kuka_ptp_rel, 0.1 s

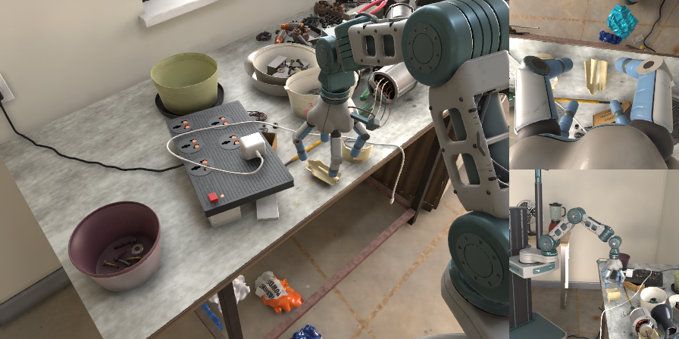R joints -19 -8 37 89 0 54 -70, 611 246 82, 0 0 -100, -11 99 0, 100, tips 0 -60 157, 60 0 157, 0 60 157, -60 0 157. Torso joints 530. Camera -88 326 721, 70 10 -70, 9 -99 -6

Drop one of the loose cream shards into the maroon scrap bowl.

PTP_REL {A1 -0.10, A2 -0.13, A3 1.94, A4 0.19, A5 -0.01, A6 -2.15, A7 0.23}
GRIP(101.0)
